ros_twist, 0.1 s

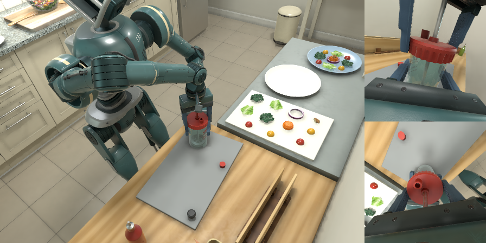R 396 9 1000, 0 0 -100, -63 -78 0, 82. L 403 -2 947, 51 -86 0, -86 -51 -1, 71. Base. Camera 791 -590 1715, -43 56 -71, 83 55 -7

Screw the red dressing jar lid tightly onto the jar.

right_twist: {linear: {x: -0.001, y: 0.004, z: 0.002}, angular: {x: 0.00, y: 0.00, z: -0.70}}
right_gripper: {position: 0.078}
left_twist: {linear: {x: 0.000, y: 0.000, z: 0.000}, angular: {x: 0.00, y: 0.00, z: 0.00}}
left_gripper: {position: 0.055}
cmd_vel: {linear: {x: 0.000, y: 0.000}, angular: {z: 0.00}}
